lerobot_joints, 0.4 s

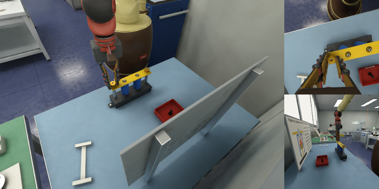R joints 45 12 33 96 0 40 154, 411 -374 969, 0 0 -100, 32 95 0, 23. Torso joints 258. Camera 785 -570 1377, -46 45 -76, 67 74 4
{"j1.pos": 44.7, "j2.pos": 11.8, "j3.pos": 32.6, "j4.pos": 95.6, "j5.pos": 0.2, "j6.pos": 39.8, "j7.pos": 154.0, "grip.pos": 17, "t1.pos": 257.8}

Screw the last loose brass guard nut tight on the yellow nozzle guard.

{"j1.pos": 44.6, "j2.pos": 11.9, "j3.pos": 32.6, "j4.pos": 95.5, "j5.pos": 0.2, "j6.pos": 39.9, "j7.pos": 167.0, "grip.pos": 28, "t1.pos": 257.8}
